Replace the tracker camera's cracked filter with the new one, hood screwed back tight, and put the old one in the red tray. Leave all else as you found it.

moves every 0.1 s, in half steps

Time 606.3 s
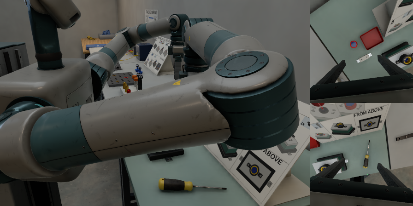C521 R531581406500600500494500400128e532525322 L529581520500600500494500400128e465536571

R498498498 L498498498
B495500502
B483501507
B467502514
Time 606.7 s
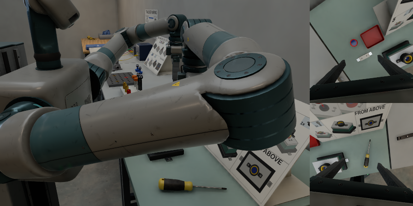C521 R528582408499600500495500400128e530525323 L525582522499600500495500400128e461536572

B454503520
B445503523
B443504524
B448503522
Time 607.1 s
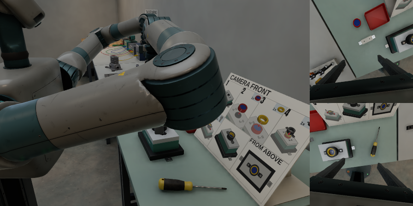C521 R506581417500600500501500400128e514525333 L496581530500600500501500400128e429536577

B460502517
L506500497 B475501511
hold
R504502498
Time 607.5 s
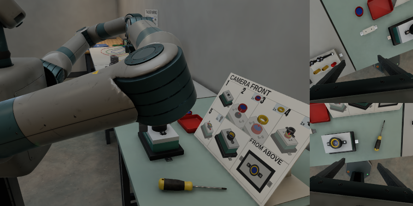C521 R494581421500600500504500400128e505525337 L480581534500600500504500400128e412535578

hold
hold
hold
hold
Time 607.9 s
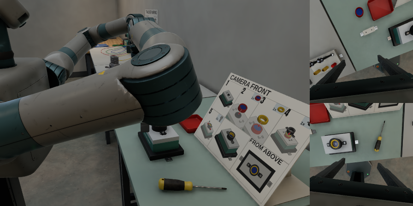C521 R495581421500600500504500400128e505525337 L481581534500600500504500400128e412536578

hold
hold
hold
hold
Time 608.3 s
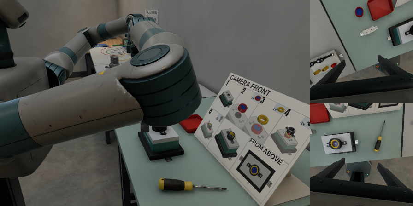C521 R495581421500600500504500400128e505525337 L482581534500600500504500400128e412536578

hold
R490490483 L502500482500500500460
R481480466 L512504461500500500460e531486493
R466462437 L523510426500502500460e556472485
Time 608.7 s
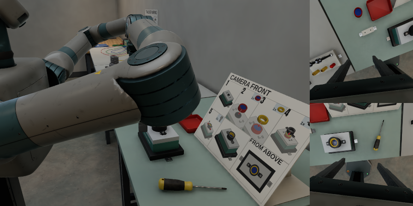C521 R494580419500600500504500400128e505524335 L482582532500600500504500400088e414535578

R454448411 L534516395500502500472e579454473
R443438394 L542520371
R442436390 L547520358500502498500
R448446407 L548518352498504498500
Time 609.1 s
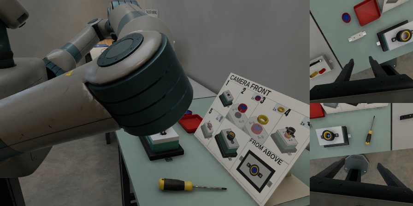C521 R485570402501600500504500400128e499520321 L490585510500600501503501400060e428525572

R462460432 L548518350e620420421
R476478460 L550518352e621426411
L550518352498502500500e622432399
R495496491 L550518352498502500500e622446393
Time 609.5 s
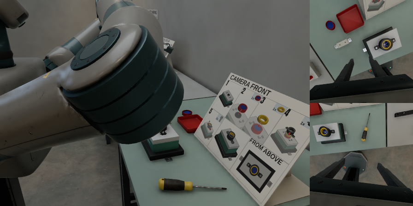C521 R481566395500600500504500400128e495517314 L498588486499600501501501400060e448512558

L550516350498504498500e619456384
L550516350e613466380
L550518350e606474373
L550520350498502498500e600482371
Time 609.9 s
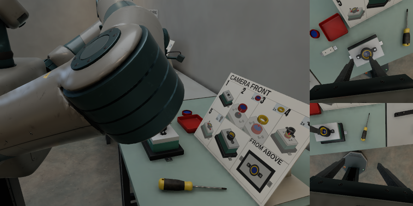C521 R481566395500600500504500400128e495517314 L506592462500600501500501400060e467505538

L550520350e595492366
L550522352498504498500e589500366
L550524354e581508363
L550528354e575516362
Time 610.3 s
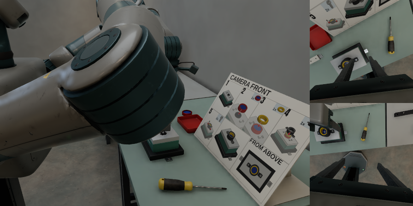C521 R481566395500600500504500400128e495517314 L513595440499600501498501400060e482504515

L549532356498502498500e569526362
L549536356e561534361
L549538358498504498500e555540360
L549540364e547546364
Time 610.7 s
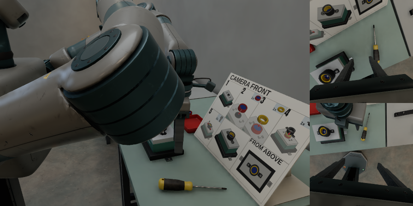C521 R481566395500600500504500400128e495517314 L522602413499600501496501400060e493508492

L546540374e538548373
L537534399498502498500
L527524426
L516514459
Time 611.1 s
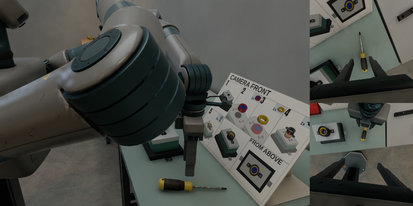C521 R481566394500600500504500400128e495517314 L528608396499600501495500400060e498515473

hold
hold
hold
hold
hold
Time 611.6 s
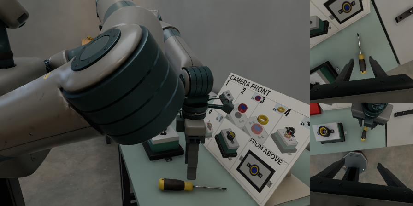C521 R481566395500600500504500400128e495517314 L528609395500600500495500400060e498517471

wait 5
R496498504 L496496504
R495496506
hold
hold
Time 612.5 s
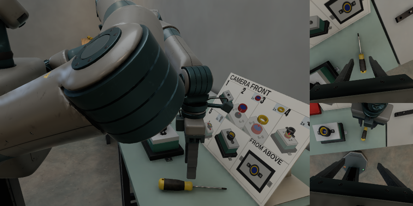C521 R481566395500600500504500400128e495517314 L528608395500600500495500400060e498516471

hold
hold
L498510502
L498526502
L496552502
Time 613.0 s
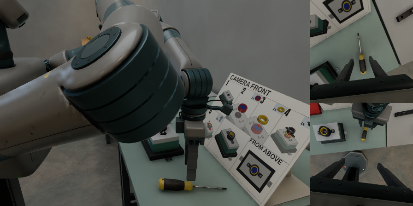C521 R481566395500600500504500400128e495517314 L528611395500600500495500400060e499517471

L496568502500502498500e515536491
L496572502e515538489
L498564502e513536491
L498546504e511530495
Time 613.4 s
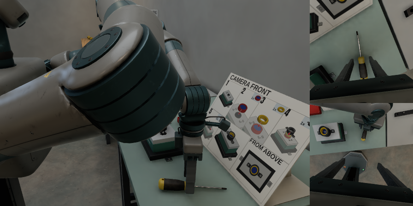C521 R481566395500600500504500400128e495517314 L528623395500600500494500400060e501523470

L498530502e506522497
L498514502
hold
hold
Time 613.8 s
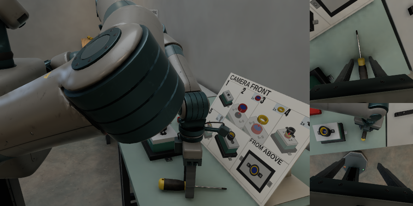C521 R481566395500600500504500400128e495517314 L528626395500600500494500400060e501525469

hold
R498500502500500500460 L498498502500500500460
R498500502500500500460 L498498502500500500460
R496500502500500500460 L498498502500500500460
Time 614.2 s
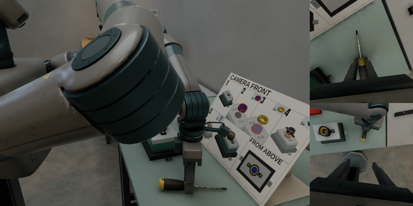C521 R481566395500600500504500400075e495517314 L528626395500600500494500400027e501525469

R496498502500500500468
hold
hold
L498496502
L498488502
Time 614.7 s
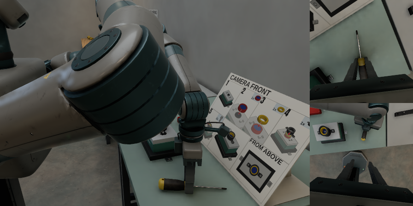C521 R481566395500600500504500400056e495517314 L528625395500600500494500400026e501525469

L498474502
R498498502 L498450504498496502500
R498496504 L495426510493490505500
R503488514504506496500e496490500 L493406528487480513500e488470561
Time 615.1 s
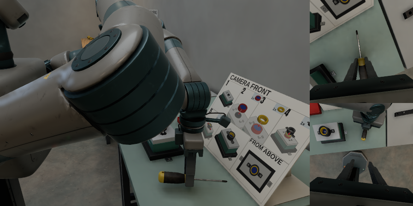C521 R481566395500600500504500400056e495517314 L528617396499600498498498400026e500522471

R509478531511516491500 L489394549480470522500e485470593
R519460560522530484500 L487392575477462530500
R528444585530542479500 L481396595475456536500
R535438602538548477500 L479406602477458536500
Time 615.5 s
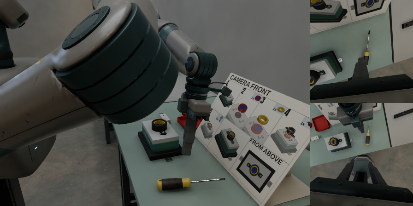C521 R484561402508599509491510401056e493512316 L526602406487598486517488402000e497517490

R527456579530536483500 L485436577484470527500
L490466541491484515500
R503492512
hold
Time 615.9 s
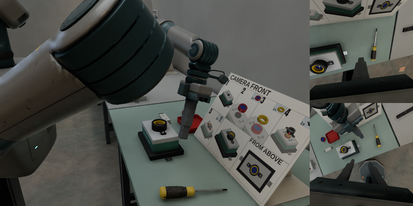C521 R488555413517597520477523406056e492508319 L525594416478595476531484406000e495518503

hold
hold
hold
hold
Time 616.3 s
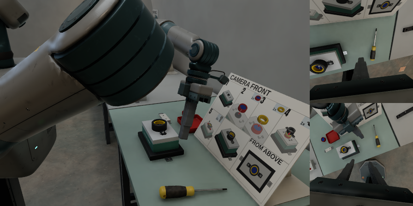C521 R488555412517596520477524406056e492508318 L525594415478595476531484406000e495518503

L499506486502502496540
L503516468507506491540
L506532438516512483540
L510546413522516476521
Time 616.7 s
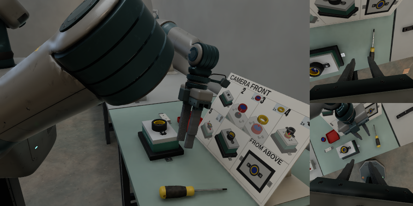C521 R488555413517596520477524406056e492508318 L526597410482597482527487405060e496518497

L514554395527518470500e516486347
L514556393527518470500e509490340
L512544411522516474500
L508534436516512481500
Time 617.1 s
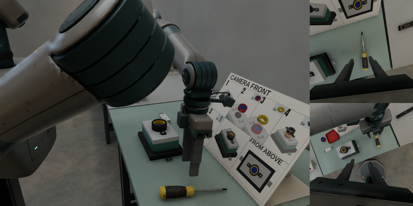C521 R488555412517596520477524406056e492508318 L528606393496600498516498401060e498516472

L503518464509508489500
hold
hold
L498498502498500498500
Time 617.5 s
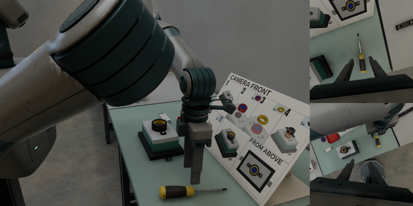C521 R488555412517596520477524406056e492508318 L528608390499600500513501401060e498516465

hold
hold
hold
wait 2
L500512502
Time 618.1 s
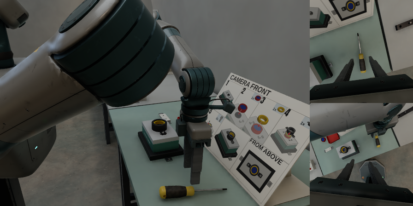C521 R488555412517596520477524406056e492508318 L528608390500600500513500401060e498516465

L500528502
L500554502
L498570502e515538489
L498574502
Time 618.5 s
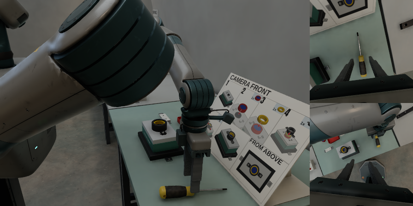C521 R488555412517596520477524406056e492508318 L529617390500600500513500401060e499520465

L498566502
L498548502
L498530504
hold
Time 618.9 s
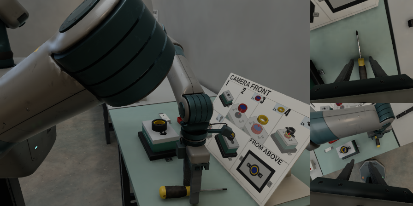C521 R488555412517596520477524406056e492508318 L529625390500600500513500401060e501525464

L498504502
hold
hold
hold
L498498502500500500460
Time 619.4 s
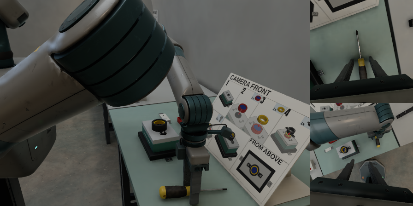C521 R488555412517596520477524406056e492508318 L529626390500600500514500401060e501525464

L498498502500500500460
L498498502500500500460
L498498502500500500473
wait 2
R499498506500502500500 L498496502
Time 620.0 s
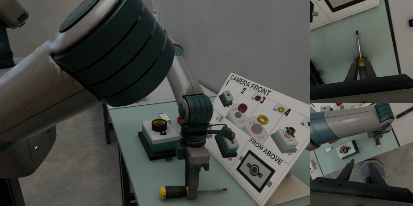C521 R488555412517596520477524406056e492508318 L529626390500600500513500401023e501525464

R504494520506508497500 L498488502
R512488541515516493500 L498476502
R525476577529530489500 L498454504498498502500
R536466608541542486500 L493434509496496504500e490470521
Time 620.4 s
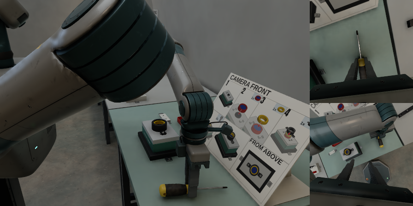C521 R489554416520595523472529408056e492507320 L529624390500600500514500401023e501524464

R542470628552550485500 L486414527491488509500
R544480631556550485500 L478406544485482515500
R536496610549542488500e514502541 L472406570480474522500
R527506581539530492500e515508532 L466412589477470528500
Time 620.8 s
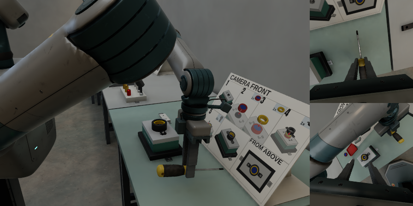C521 R497550437539582542451557433056e494505329 L526609396493599492523494403023e499517476

R514506547524516496500e511510515 L464420605477468532500
R504504522 L466424611477468534500
L471430616477468536500e468516652
L475430618479470536500
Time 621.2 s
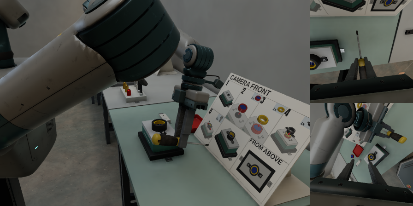C521 R499551443543577547448564443056e495505331 L521596413479595476542487410023e494517502

L479430619480470538500
L483428619482470539500
L481424617482472541500e454528606
L476422612484472541500e455536600
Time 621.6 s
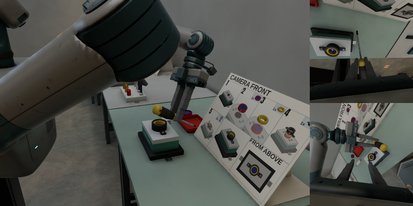C521 R499551444543577547448564443056e495506331 L518584433465585461559488420023e487520524

L460424605484474541500e455544596
L449432594486478539500e458556591
L447448573489482533500e463554575
L455464550494488526500e473542552
